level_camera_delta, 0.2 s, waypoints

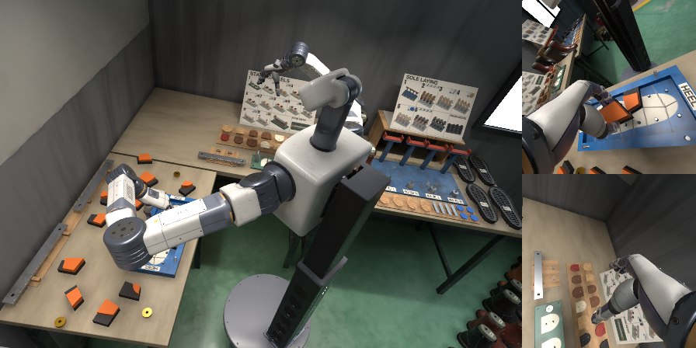R 149 688 1304, 0 100 0, -71 0 71, 96, tips 15 -12 123, 21 106 124, 4 106 125, -13 107 122, -28 104 102. L -214 962 730, 0 100 0, -98 0 -18, 34, tips 15 -22 124, 24 -71 125, 6 -72 125, -10 -43 56, -22 -41 51. Camera 1066, 11 68 73, 99 -16 0

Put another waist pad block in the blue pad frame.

R500500500500501500500 L527501507500535500486t501483496i499508498m500508497r501501501l501501501
